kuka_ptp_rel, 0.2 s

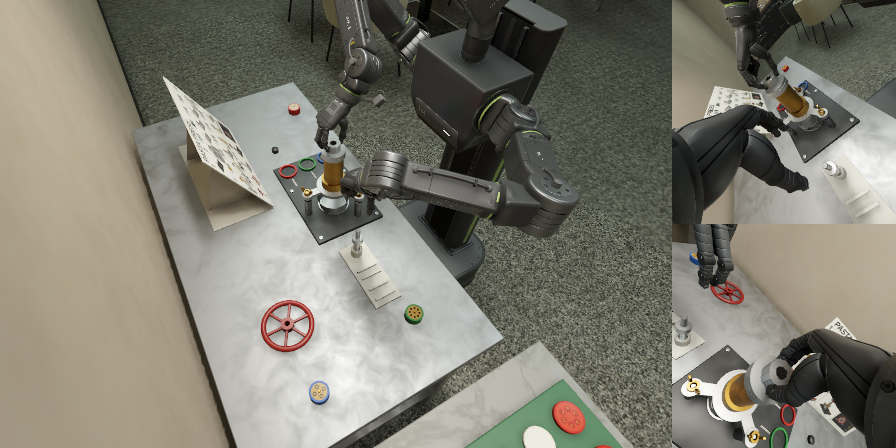R joints 145 20 -125 120 91 -54 91, 455 -19 249, 0 1 -100, 100 9 0, 30, tips 14 18 104, 20 60 106, 5 60 105, -8 36 47, -18 35 43. L joints 109 54 -97 95 131 -74 -52, 489 178 248, 0 0 -100, 2 100 0, 66, tips 12 0 105, 20 -79 106, 5 -79 106, -8 -34 56, -18 -33 50. Torso joints 594. Base. Camera 816 653 916, -29 -53 -80, -88 48 0

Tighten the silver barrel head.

R: PTP_REL {A1 0.38, A2 -3.03, A3 0.22, A4 -1.63, A5 2.61, A6 -4.28, A7 6.42}
R: GRIP(15.3)
L: GRIP(66.4)
